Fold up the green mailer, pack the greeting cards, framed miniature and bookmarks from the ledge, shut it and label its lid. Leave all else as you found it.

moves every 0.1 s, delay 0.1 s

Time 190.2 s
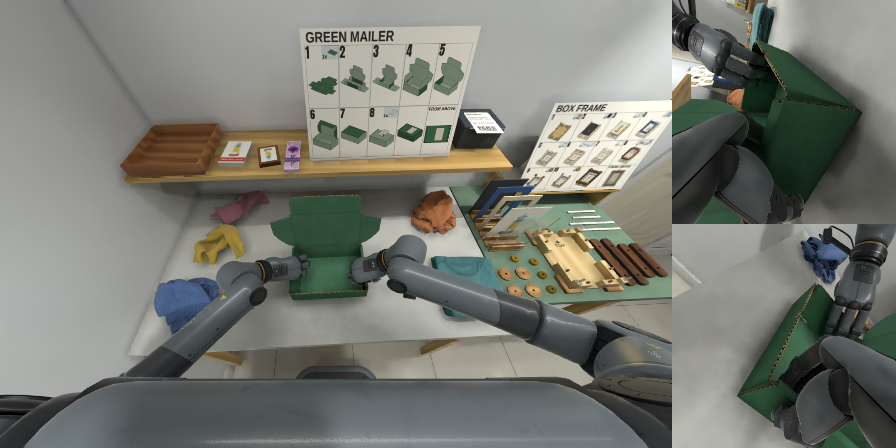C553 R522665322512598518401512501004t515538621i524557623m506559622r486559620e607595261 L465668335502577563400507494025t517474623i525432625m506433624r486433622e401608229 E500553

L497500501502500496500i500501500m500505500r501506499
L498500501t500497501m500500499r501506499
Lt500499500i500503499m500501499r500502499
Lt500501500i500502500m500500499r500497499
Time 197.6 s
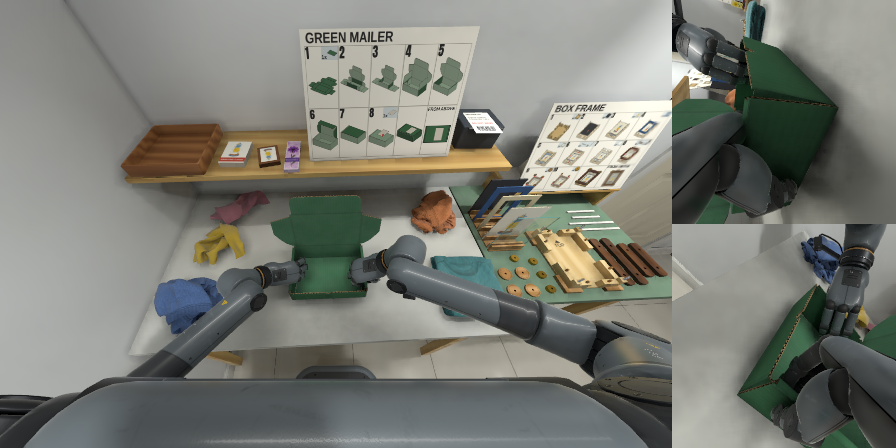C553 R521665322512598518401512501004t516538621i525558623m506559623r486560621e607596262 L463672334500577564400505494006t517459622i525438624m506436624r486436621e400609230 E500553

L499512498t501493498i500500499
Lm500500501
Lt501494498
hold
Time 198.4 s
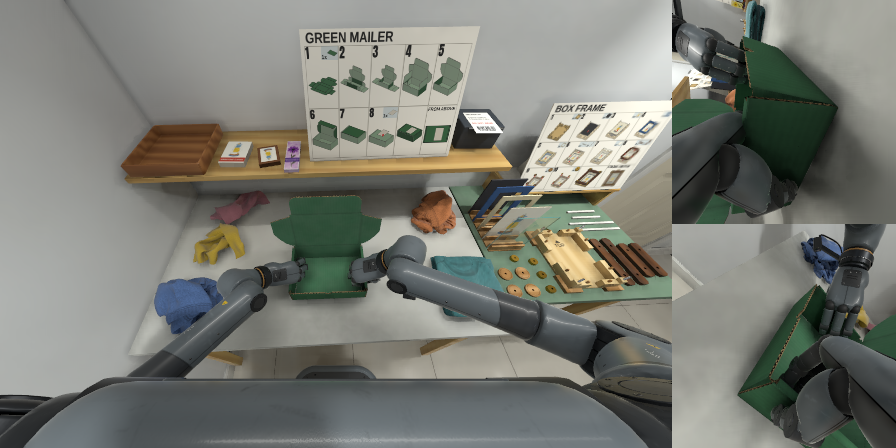C553 R521665321512598518401512501004t516538621i525558623m506559623r486560621e607596262 L463672334500577564400505494007t517460623i525437624m506436624r486436621e400609229 E500553

Rt504521491i499491497m500499500r500499500 L499511497510502501500
Rt504517493i499493498m500500501 L499512497511502501500
Rt504514495i500495499m500501501 L499512496511502501500
Rt503512496i500496499m500501501r500499500
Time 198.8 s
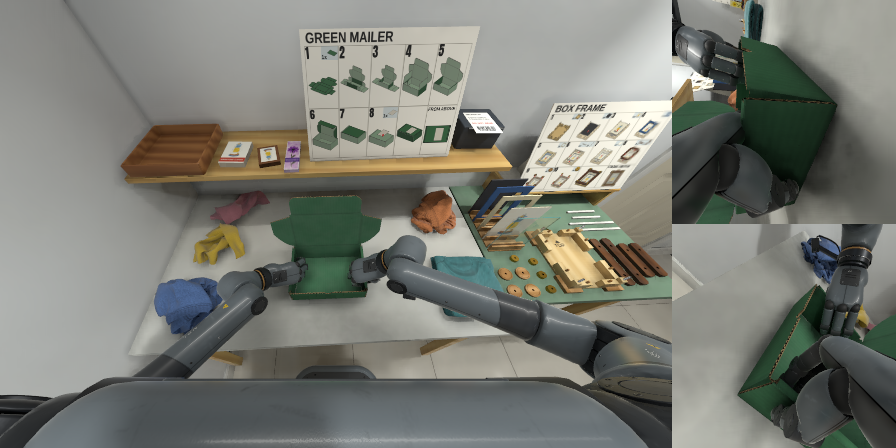C553 R521665321512598518401512501005t516538621i525558623m506560623r486560621e607596262 L463672335500572569400505494008t518461623i525437624m506436624r486436621e401609227 E500553

Rt503510497i500497499 L499514495507502500500
Rt503509497
Rt502508498i500497499r500499500
Rt502505499i500498500
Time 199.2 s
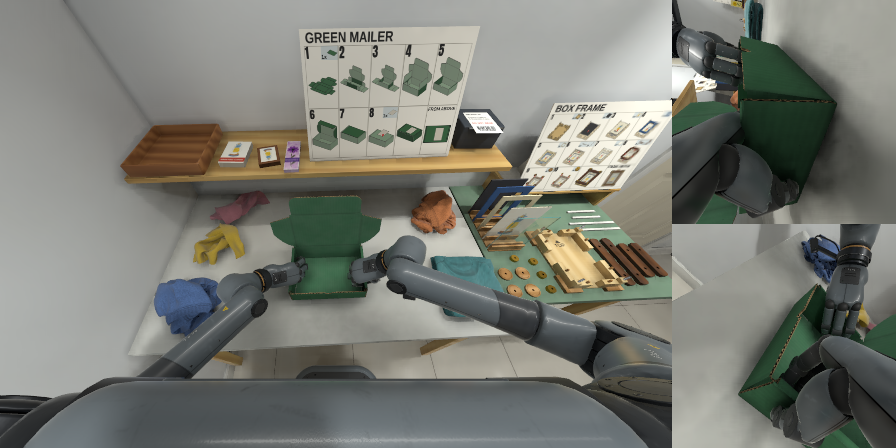C553 R521666321512598518401512501006t516538622i525559624m506561624r486560621e607596261 L463671335500571570400506494008t518461623i525437624m506436624r486436621e402609226 E500553

Rt500502500i500499500r500499500 Lt500498499i500499500m500499500r500500499
Rt500500499i500501500m500501500r500501500 Lt499506500i500497500m500498500r500498500
Rt500499500m500502500 Lt499512501i500496501m500497501r500497500
Rt500498500i500502500m500503500r500502500 Lt499512501r500497500
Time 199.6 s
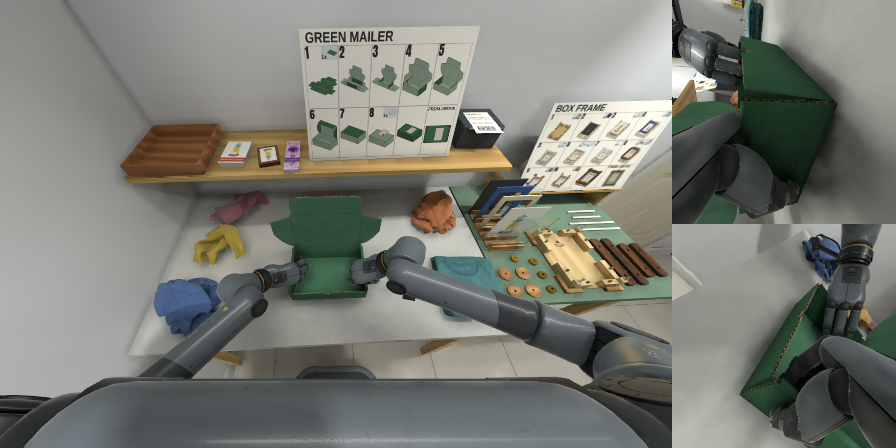C553 R522667321512598518401512501008t516536622i525560624m506562624r486561621e606596261 L464671334500571570400506494013t517464623i525435624m506435624r486435621e401609226 E500553

Rt500498500i500502500m500503500r500503500 Lm500499500r500498500
Rt500497500i500503500m500503500r500504500 Lt500503500
Ri500503500
Rt500497500r500503500
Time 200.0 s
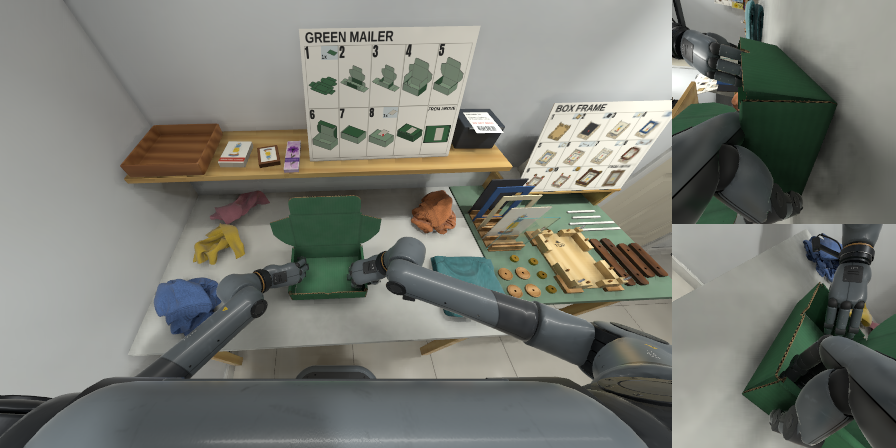C553 R522667321512598517401512501014t516534622i525563624m506565624r486565621e606596261 L464671334501570571400506495024t517473624i525433625m506433624r486433621e401608227 E500553

Rt500495501m500501500
R499500502t501495501i500501500 L498513496
R499497503t501496501i500502500 L499507496503501501500
R499493505i500502501 L500500497500501501500
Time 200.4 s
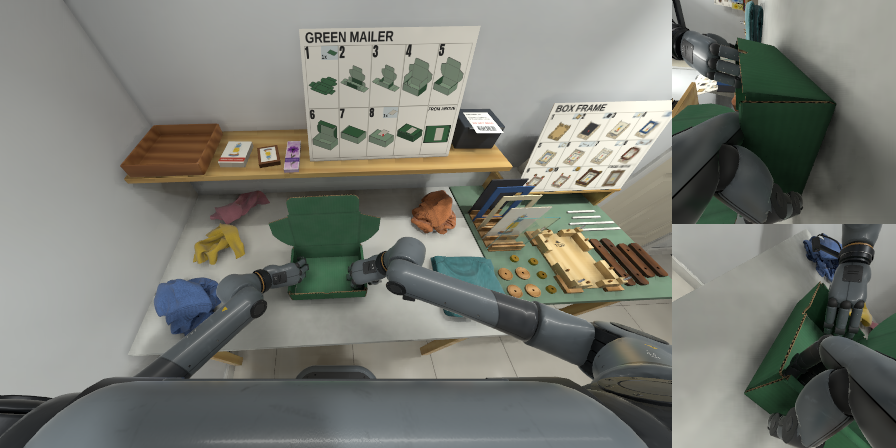C553 R522667321512598517401512501021t517529623i525565624m506567624r486567621e606596261 L464671334501571571400506495024t517473624i525433625m506433624r486433621e401608227 E500553

R499492507t500498501 L501491499497501500500
R499493508 L502485500494501500500e499499503
R500495505t500499500 L503489500e501501502
L502496500499500500500
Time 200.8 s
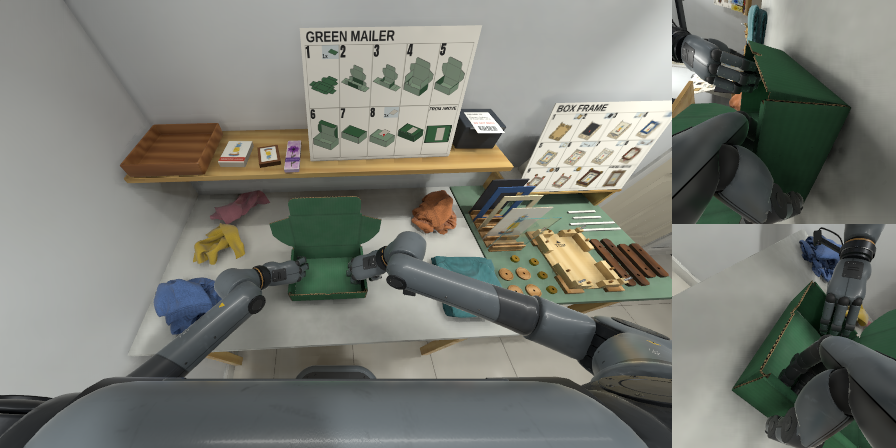C553 R522664323513598517401513501024t517526624i525567625m506567624r486567621e607595263 L464667333501577564400505496024t517473624i525433625m506433624r486433621e401608227 E500553

hold
hold
hold
hold
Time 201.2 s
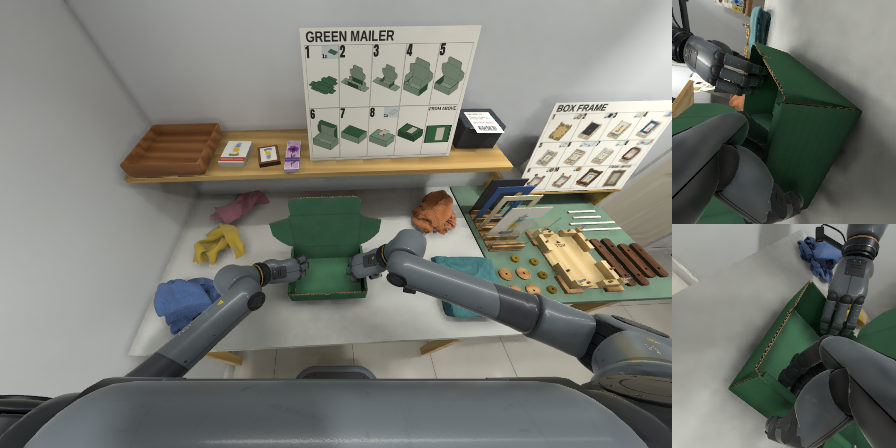C553 R522663323513598517401513501024t517526623i525567625m506567624r486567621e607595263 L465667333501577564400505496024t517473624i525433625m506433624r486433621e400608227 E500553

hold
R500500498 L501501500
hold
L500501500
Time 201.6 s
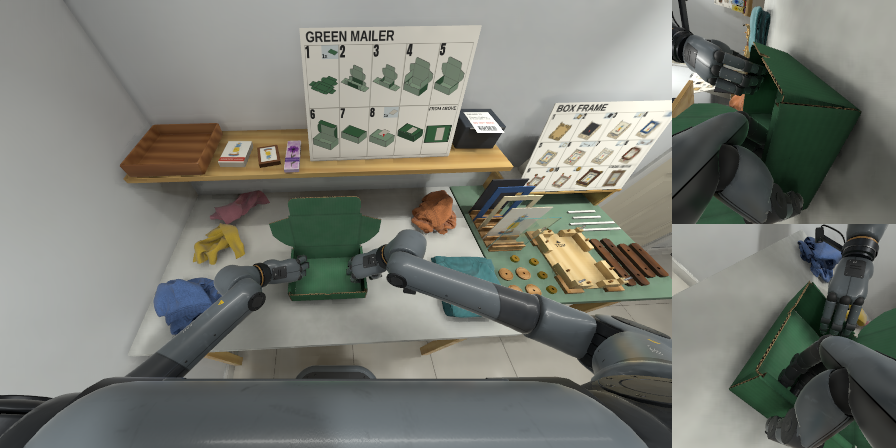C553 R522663323512598517401513501024t517526623i525567625m506567624r486567621e607595263 L465667333501577564400505496024t517473624i525433625m506433624r486433621e401608227 E500553

hold
L499500500
R499498501 L499496499498500500500t500501500m500499500r500499500
R498489505499499501500 L500483498493499502500
R497481509499500501500t500501500i500498499r500499500 L500473497487497504500t500499500i500501500m500501500r500501500
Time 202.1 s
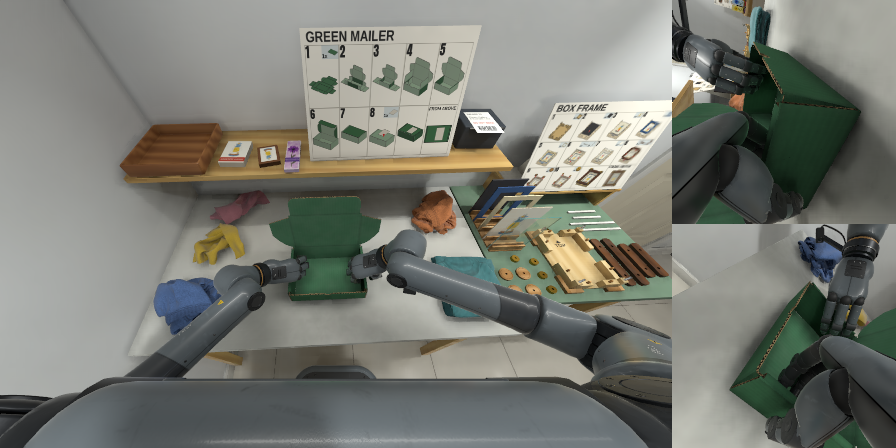C553 R521662323512598517401512501024t517526623i525567625m506567624r486567621e607594264 L464666332501578562400504496025t517474624i525433625m506433624r486433621e400608228 E500553

R498480510499503500500t500505499i500496499m500499500 L500474498485494504500t500499500m500501500r500501500
R499484510498506500500t500503500i500498500m500498500r500498500 L500481498486492503500m500499500r500502500
R500488508498508500500t501505499i500498500m500499500 L501484499486491503500t500495499i500503499m500501500
R500491507498509500500t500498500i500501500 L501487499486491502500t500497500i500503500m500503500r500503500
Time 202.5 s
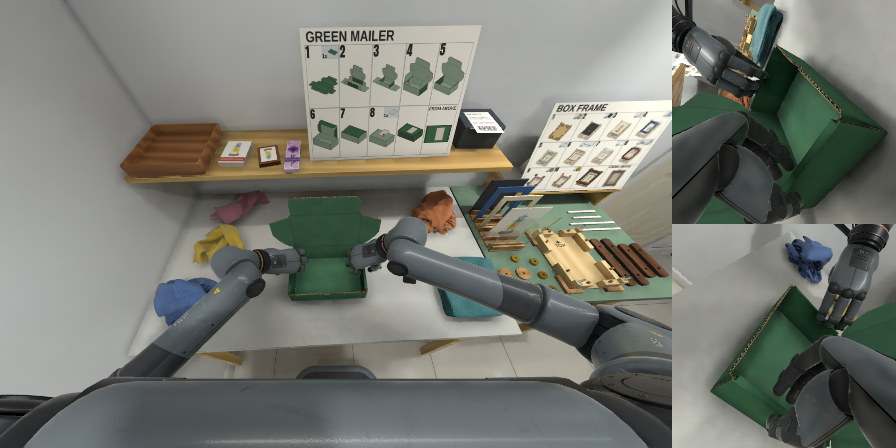C553 R521654327512598514401512506019t517530623i525564624m506565624r486566621e607593266 L464656331492589545401498486023t517473624i525434625m506433624r486434621e402610233 E500553

R500494507498509499500t500499500i500499500r500497500 L501490500487490501500t500494498i500504499m500502499r500503500e510507514
R500495507499508499500t501509498i500494499m500497499r500495500 L500493501487490501500t500501500i500499500m500501500e511507514
R500497507499508499500t500501500i500498500m500497500r500496500 L500496501487490501500t500498500i500503500m500504500r500504500
R500499506498509499500t500501501i500497501m500496501r500495500 L500498501487490500500t500499501r500504500
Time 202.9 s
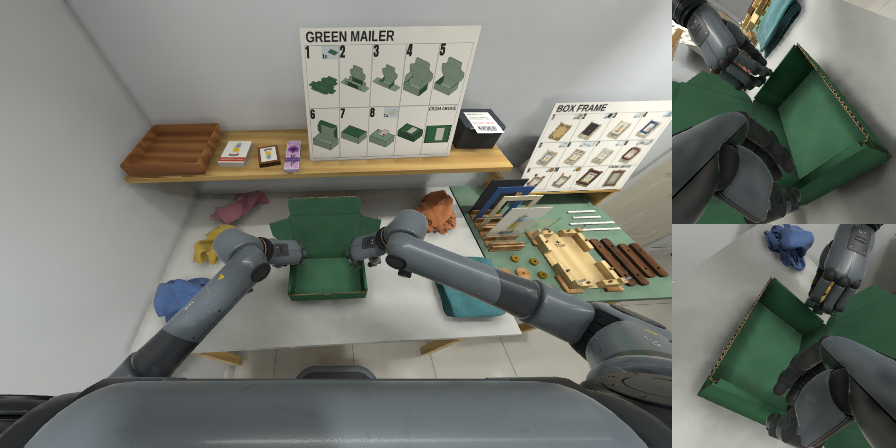C553 R521652330515598510403513518012t517534622i525561624m506564624r486562621e606594267 L464652330485596525404492473017t517469623i525437624m506435624r486437621e406612239 E500553

R501499506498509500500t499499502i500498501m500497501 L500499501487490499500m500504500r500505500
R501499505499508500500i500496500m500496500 L499499501488491500500t500497500i500504500m500504500
R500500503t500504500m500496500 L500499500493495500500t500496500i500504500m500504500
Rt501508497i500494498m500497499 Lt500498500i500501500m500501500
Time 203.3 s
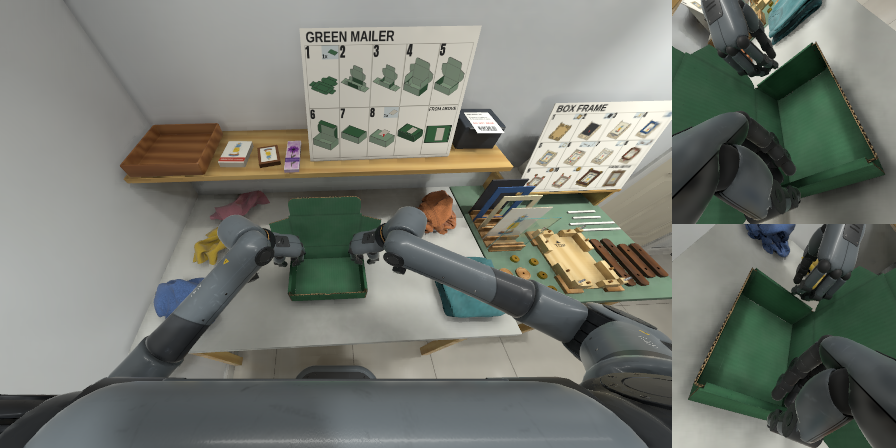C553 R521652332517598506406514530009t517533624i525558625m506560625r486558621e604595267 L464652330483598505408486462009t517466623i525441625m506441624r486442621e408614244 E500553

Rt500501500i500499500m500499500 Lt501489497i500506498m500503499
Rt500503500i500499500m500499500 Lt500499500i500501500m500501500
Rt500508498i500497499m500498499 Lt500495498i500503499m500502499
Rt500499500i500501500m500499500 Lt499505502i500497501m500499501
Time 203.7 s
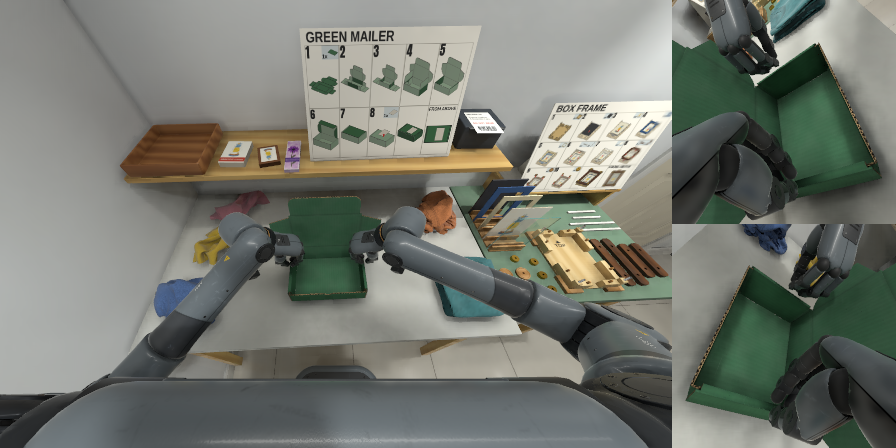C553 R521652332517598506406514530003t517538623i524556624m506557624r486558621e604595267 L464652330483599504408486462000t517461622i524445624m506443624r486442621e408614244 E500553

R501499500t500497501 Lt500500501i500500501m500500501
Lt501494498i500503499m500502499
Lt500501500i500499500m500501500
Li500498500m500499500
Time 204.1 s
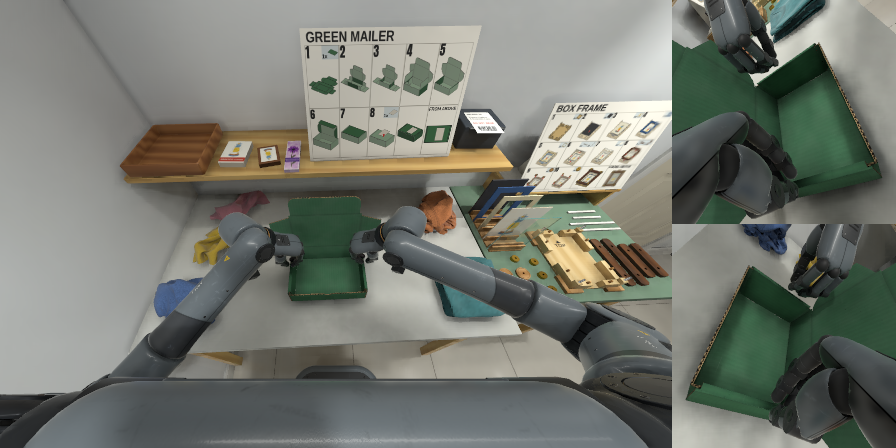C553 R521651332517598506406514530004t517537624i524557624m506557624r486558621e604595267 L464652330483598504408486462000t517459622i524446624m506444624r486442621e408614244 E500553

Li500498501
Rt500502500m500499500r500498500 Lt500502501m500501500r500501500
R500504500t500506500i500496500m500495500r501494500 L500504500t500497500i500504500m500505500r500504500
R499509500 L500510499t500496500i500505500r500505500
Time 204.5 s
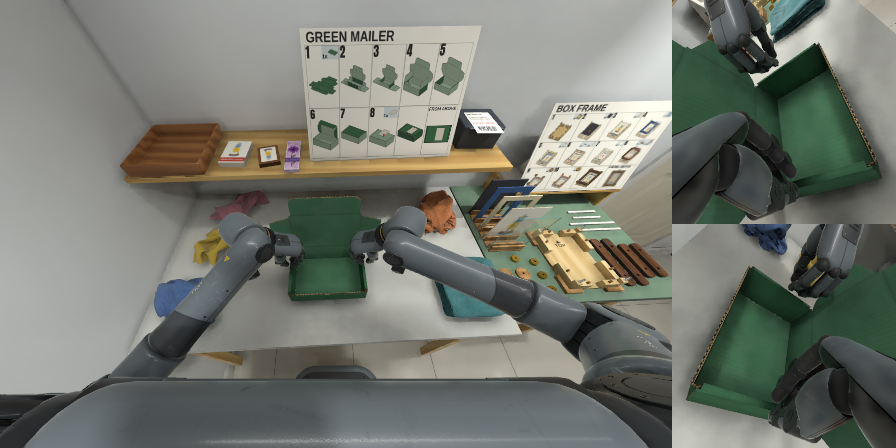C553 R521651332517598506406514530003t517537624i524557624m506556624r487557621e604595267 L464652330483598504408486462003t517463623i524443625m506444624r487443621e408614244 E500553

R499512500i500496500m500496500 L500513499t500496500i500505500m500504500r500505500
R500511500t500506498i500498499 L500512499t500499500i500501500m500501500
R500511500t502518493i499491497m500495498 L500511500t501489496i499507497m500503498
R501512499t502516494i499492497m500496498r500496500 L499513499t503477490i499513494m500506497
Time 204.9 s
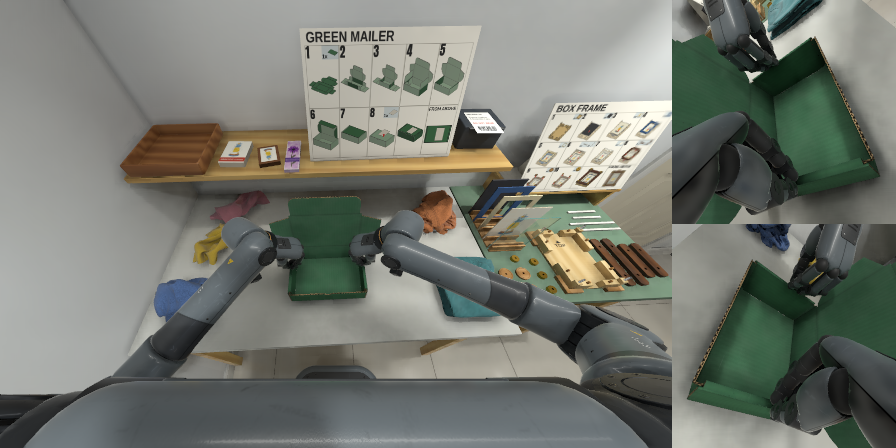C553 R521656333516598506405514530000t517542624i524553624m506551624r487552621e603597267 L464656330484599505408487462000t517460624i524448625m506449624r487448621e409614243 E500553

R502512499t502513495 L498513499t504474488i499514494m500506498r500504500
Rt501508497i500497499m500499500 Lt503479491i499511495m500504499
Rt501506498i500498499m500501500 Lt503479490i499511495
R503511499 Lt503481491i499510495
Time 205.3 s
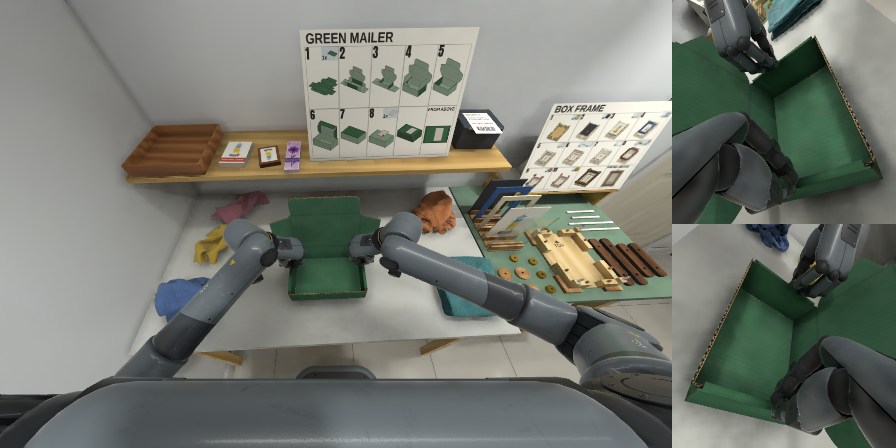C553 R520656334516598508405513530000t516542623i524552624m506549623r487548621e603597268 L465657331484599506408488462000t516457622i524450624m506452622r487452621e409614244 E500553

R503511499m500501501 Lt503485494i499507497m500501500
R503512499497500496500 L497514499497500504500t503490497i500505498m500500501
R502515499496500493500 L497516500495500507500t502496499i500502500m500498502
R503516499496501493500 L496516500495500506500
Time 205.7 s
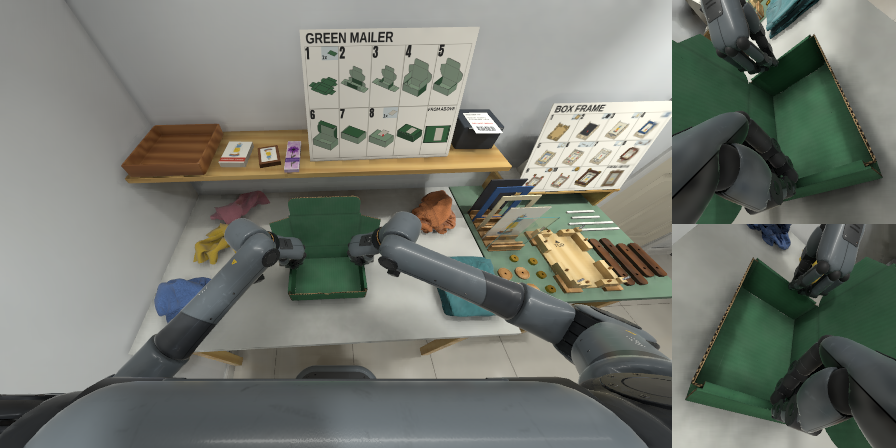C553 R520656334519598507406517529000t516542623i524553624m506549622r487548621e601598270 L465657331480598505409483462000t516458623i524449624m506453621r487452621e409614247 E500553

R504515499
hold
hold
R504503499498500502500 L496504499499500498500
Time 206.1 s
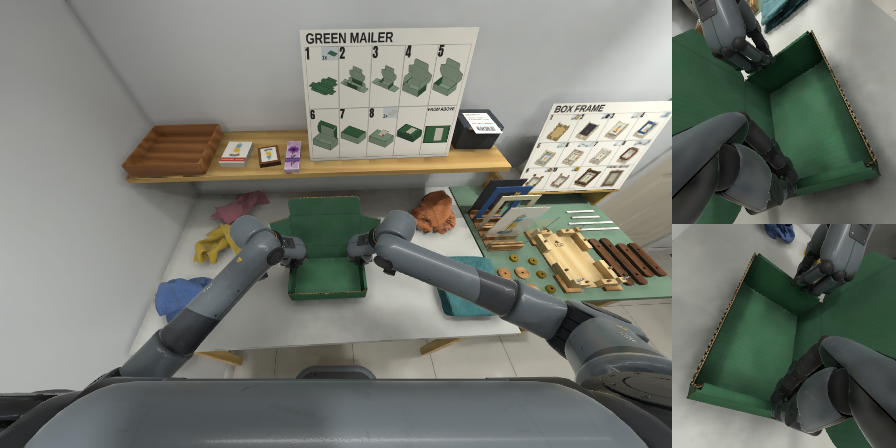C553 R520656334522597506407519530000t516542623i524552624m506548622r487548621e600598271 L465657331478598504409481462000t516459623i524449624m506453621r487452621e409614248 E500553

R503494498499499506500 L498495499500500494500
R497493498500498511500 L503494499501501490500
R493495497500497513500t501506498r500503500 L506496498501503488500
R494500497500498508500t501507498i500496499 L505500497501502491500t501494498i500504498m500501500r500496500
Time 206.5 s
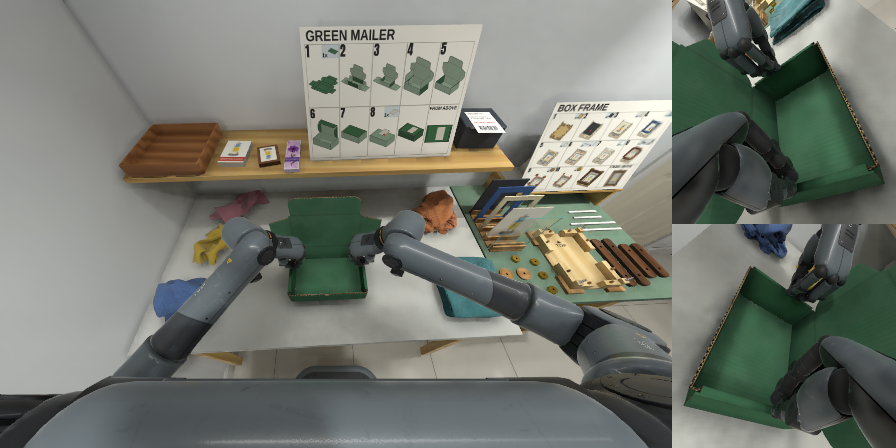C553 R519654332508600506404506527000t517543623i524553624m506551624r487549621e604596265 L467655329491599505407493464000t516458623i524449625m506450624r487452621e408614242 E500553

R498505499t501508497m500498499 L501504499500501496500t501493498
R500508501t501509497i500494498 L500507501t502492498i500505498
R500509501t502510497 L500509502t502491497
R501510500t502510496i499493497m500497498 L499511500t502491497i499507498m500502499
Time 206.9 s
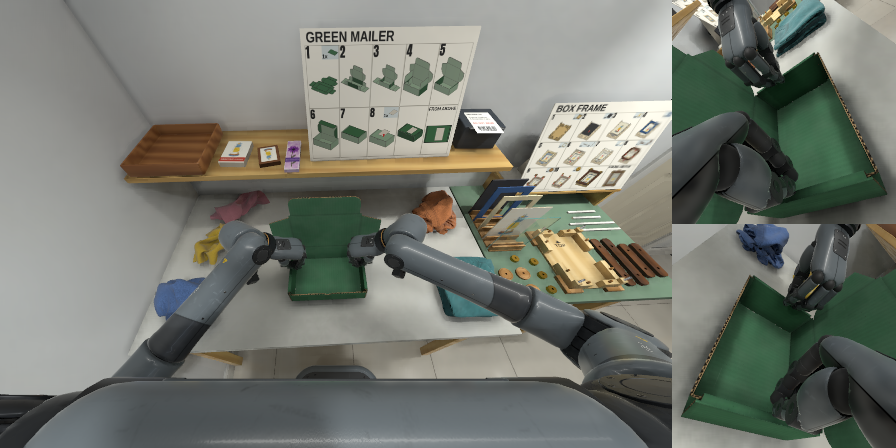C553 R518656332506600506404504527000t517545623i524554625m506552624r487551621e604597265 L468657329495600505406497465000t516456623i524447625m506450624r487449621e409614242 E500553

R502511500t502511496 L498511500t502491497i499508497m500503499e504503497
R502510500i499491497 L497509500t502491496i499510496m500504498
Rt502511495m500496498r500501500 Li499510496
Rt502513494i499490496m500495498 Lt501496499i499507498m500503499r500501500
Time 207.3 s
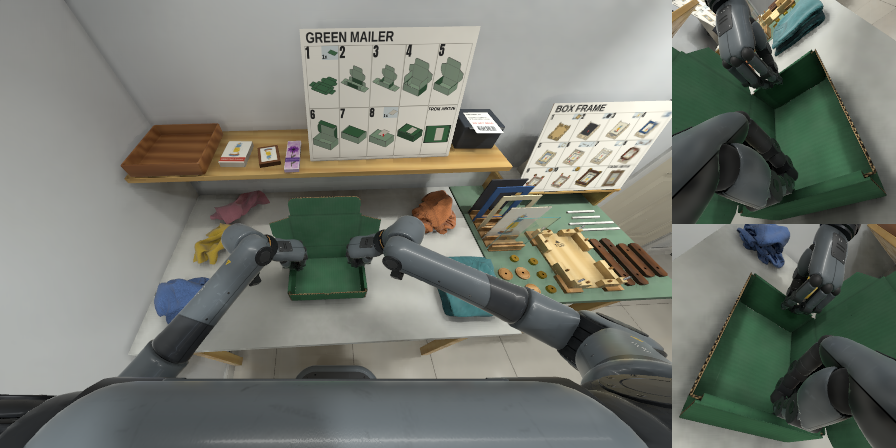C553 R517657332505600507404503526000t517546623i524554625m506552624r487550620e603598266 L468659330495600506406497465000t516454622i524447625m506449624r487448621e410615242 E500553

Lt501496499i499507497
R503507500498501500500t502514494i499489496 L497504500500499501500
R501502499498506499500t503515494i499489496m500495498 L498499500500494502500t501497499i499507498m500502499
R499496498499511497500t503516493i499488495 L500493500500489503500t501496499i499507498
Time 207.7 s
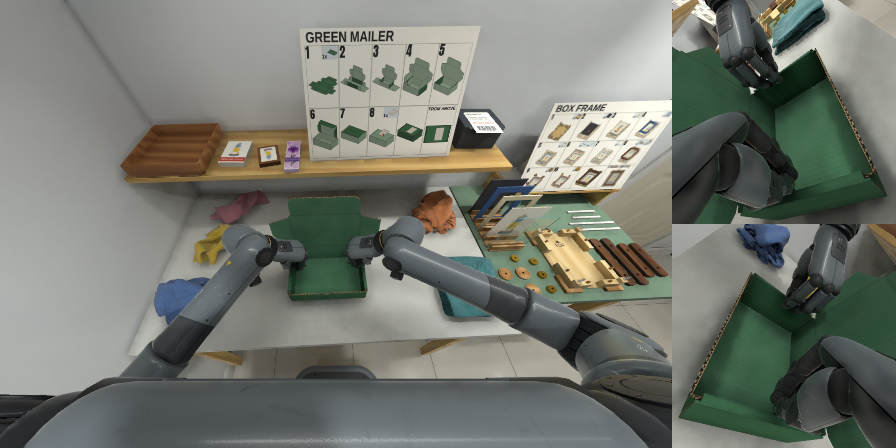C553 R517657332506600507404503529000t516546622i524554625m506552624r487551620e603598264 L468659329494600506407496462000t516455622i524446625m506449625r487448621e410615241 E500553

R501492498500509498500t503517493m500494498 L498489499500491502500t501498499i499506498
R505489499t503519491i499488494m500494497r500497499 L495488498t501498499i500504498
R507492499i499488495m500494497 L494492499i500504499
R507498500t504521490i499487494r500497499 L494498500t501494498i500505498
